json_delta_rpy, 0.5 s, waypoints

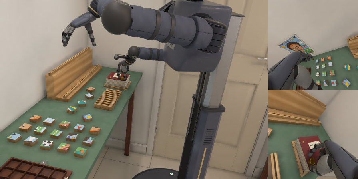R 264 -445 858, 0 0 -100, 32 -95 0, 10, tips 4 28 125, 28 62 125, 7 45 70, -10 42 62, -21 40 56. L 508 -30 1182, 0 0 -100, -100 0 0, 96, tips 15 12 123, 21 -106 124, 4 -106 125, -13 -107 122, -28 -104 102. Base. Camera 466 1025 1470, -17 -89 -42, -98 15 8

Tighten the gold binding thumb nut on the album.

{"right": {"position": {"x": 0.3, "y": 0.0, "z": 0.1}, "grip": 0.00, "thumb": {"thumb_x": 6.1, "thumb_y": 10.6, "thumb_z": -0.9}, "index": {"index_x": -3.0, "index_y": -11.7, "index_z": -2.8}, "middle": {"middle_x": 0.0, "middle_y": -0.1, "middle_z": 0.0}, "ring": {"ring_x": 0.0, "ring_y": -0.1, "ring_z": -0.3}, "little": {"little_x": 0.0, "little_y": 0.1, "little_z": -0.5}}, "left": {"position": {"x": -0.1, "y": 0.0, "z": 0.1}}, "base": {"forward": 0.0, "left": -0.1, "turn_left": 0.0}}
